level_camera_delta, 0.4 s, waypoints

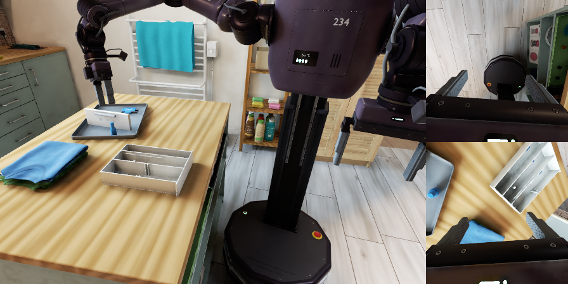R -350 298 773, 17 93 -31, 60 -35 -72, 110. L 310 261 377, 0 100 0, -93 0 38, 110. Base. Camera 500, 1 50 87, 100 -3 0

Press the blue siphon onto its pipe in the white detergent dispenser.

R445458617532460525500 L500500500500500500500 B500500500
